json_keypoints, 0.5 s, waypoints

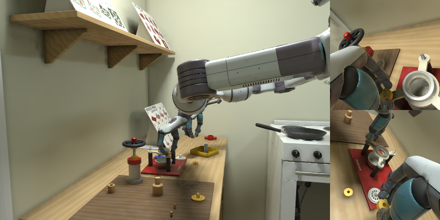R 686 -350 144, 0 0 -100, 61 79 0, 17, tips 21 39 153, 33 77 154, 9 76 154. L 731 -79 113, 0 1 -100, -64 -77 -1, 19, tips 22 -38 153, 34 -78 155, 9 -77 154. Base. Camera 282 1089 457, 37 -92 -12, -93 -37 -1
{"right": {"points": [685.3, -350.0, 263.8, 674.2, -364.5, 143.8, 696.8, -335.0, 143.9], "thumb": [21.3, 38.5, 153.3], "index": [33.4, 76.6, 154.2], "middle": [9.5, 75.6, 154.3]}, "left": {"points": [730.4, -80.5, 233.0, 718.1, -94.2, 112.8, 742.9, -64.2, 113.1], "thumb": [21.8, -37.8, 153.1], "index": [34.1, -77.6, 154.8], "middle": [8.9, -76.7, 154.1]}, "base": [0.0, 0.0, 0.000]}

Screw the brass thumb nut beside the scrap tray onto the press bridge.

{"right": {"points": [685.2, -349.4, 264.4, 678.8, -358.0, 144.4, 692.0, -340.7, 144.5], "thumb": [23.0, 50.5, 150.0], "index": [31.7, 68.1, 151.6], "middle": [9.4, 71.0, 152.6]}, "left": {"points": [729.1, -79.1, 234.0, 717.9, -79.1, 114.0, 740.5, -77.9, 114.0], "thumb": [22.5, -51.1, 148.9], "index": [32.9, -69.5, 152.9], "middle": [8.9, -71.7, 152.1]}, "base": [0.2, 0.0, 0.000]}
